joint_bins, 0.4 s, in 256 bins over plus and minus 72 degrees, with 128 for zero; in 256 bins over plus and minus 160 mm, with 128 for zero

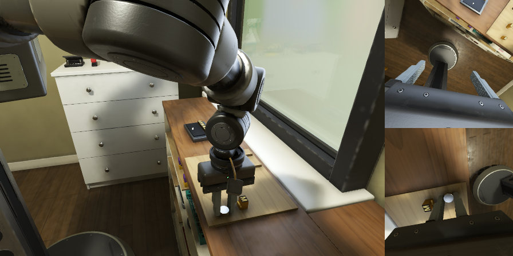R joints 91 65 -121 104 -61 -6 -128, 421 -480 23, 0 0 -100, -97 26 0, 23. L joints 137 -5 -101 120 -51 32 -137, 315 -35 323, 0 0 -100, 0 -100 0, 110. Torso joints 802. Camera 172 -784 424, 44 78 -45, 87 -50 -2

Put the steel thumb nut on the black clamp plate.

132 129 129 131 123 129 130 32 128 128 128 128 128 128 128 255 128
